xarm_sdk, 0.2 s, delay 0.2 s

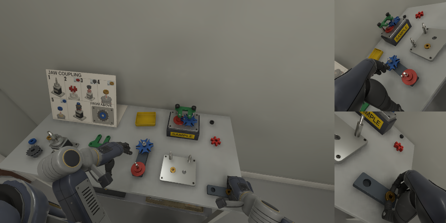R 329 -216 11, 0 0 -100, 100 1 0, 11, tips 17 28 107, 18 64 108, 6 43 66, -10 40 58, -21 40 53. L 321 233 145, 0 0 -100, -94 34 0, 96, tips 15 12 123, 21 -106 124, 4 -106 125, -13 -107 122, -28 -104 102. Base. Camera 111 12 685, 69 11 -72, 16 -99 0
right.set_servo_cartesian([329.1, -215.7, 10.6, 179.8, -0.1, 90.4])
right.set_gripper_position(94)
right.move_thumb(17.2, 27.8, 106.9)
right.move_index(17.5, 63.7, 108.3)
right.move_middle(6.3, 43.2, 66.0)
right.move_ring(-9.5, 40.0, 58.4)
right.move_little(-21.2, 39.8, 53.0)
left.set_servo_cartesian([320.6, 232.8, 145.1, 180.0, 0.0, -109.8])
left.set_gripper_position(850)
left.move_thumb(15.1, 12.0, 123.1)
left.move_index(21.1, -105.7, 124.2)
left.move_middle(4.0, -106.2, 125.3)
left.move_ring(-12.5, -106.9, 121.5)
left.move_little(-28.1, -104.4, 102.2)
base.move(0.0, 0.0, 0.0)

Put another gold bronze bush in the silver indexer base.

right.set_servo_cartesian([329.5, -214.9, 31.4, 179.8, -0.1, 90.4])
right.set_gripper_position(0)
right.move_thumb(17.3, 33.3, 104.3)
right.move_index(18.8, 54.7, 104.5)
right.move_middle(6.3, 44.2, 63.5)
right.move_ring(-10.5, 41.7, 56.6)
right.move_little(-21.1, 40.6, 51.9)
left.set_servo_cartesian([320.7, 232.7, 145.1, 180.0, -0.1, -109.7])
